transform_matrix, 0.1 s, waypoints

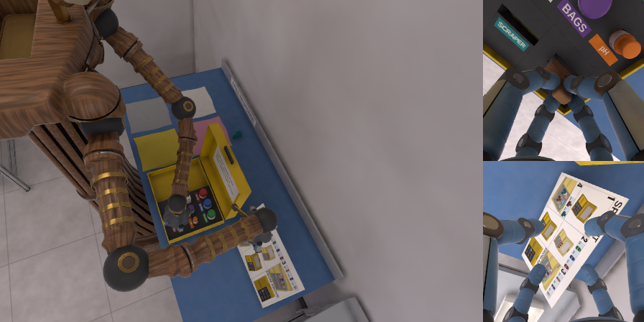R 544 -575 1241, 6 16 -98, 99 -10 5, 79, tips 0 -49 179, 50 0 179, 0 49 179, -50 0 179. L 238 -374 920, -8 3 -100, 98 18 -7, 10, tips 0 14 178, 20 0 178, 0 -15 178, -18 0 179. Base. Camera 289 -859 2392, 21 46 -86, 97 -24 11
right matrix: 0.088 0.994 0.064 0.544 0.982 -0.097 0.162 -0.575 0.168 0.048 -0.985 1.241; gripper: 0.079; thumb: 0.000 -0.049 0.179; index: 0.050 0.000 0.179; middle: 0.000 0.049 0.179; ring: -0.050 0.000 0.179
left matrix: -0.181 0.980 -0.079 0.238 0.983 0.183 0.031 -0.374 0.045 -0.073 -0.996 0.920; gripper: 0.010; thumb: 0.000 0.014 0.178; index: 0.020 0.000 0.178; middle: 0.000 -0.015 0.178; ring: -0.018 0.000 0.179
base: 0.000 0.000 0.000

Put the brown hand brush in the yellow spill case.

right matrix: 0.091 0.994 0.056 0.544 0.982 -0.099 0.160 -0.575 0.165 0.041 -0.985 1.241; index: 0.049 0.000 0.179; middle: 0.000 0.050 0.179; ring: -0.051 0.000 0.179
left matrix: -0.181 0.980 -0.078 0.238 0.983 0.184 0.029 -0.374 0.043 -0.071 -0.997 0.908; gripper: 0.000; thumb: 0.000 0.002 0.170; index: 0.000 0.001 0.166; middle: -0.001 0.003 0.168; ring: 0.001 0.002 0.169
